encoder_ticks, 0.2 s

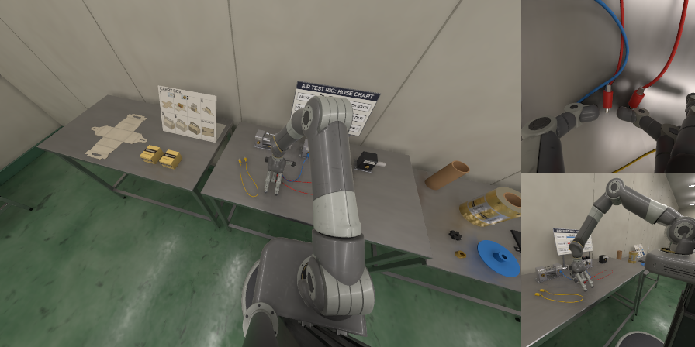R joints -12 56 10 95 -25 36 -154, 595 194 5, -1 0 -100, -100 5 1, 26, tips 0 -26 158, 30 125 157, 0 23 160, -30 125 157. Torso joints 882. Base. Camera 10 170 889, 55 11 -83, 19 -98 0
1910,2686,2164,3126,1760,2455,291,26,0,-26,158,30,125,157,0,23,160,-30,125,157,882,0,0,2048

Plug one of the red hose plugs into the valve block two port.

1929,2684,2165,3140,1758,2442,283,26,0,-26,158,30,124,157,0,23,159,-30,125,156,882,0,0,2048
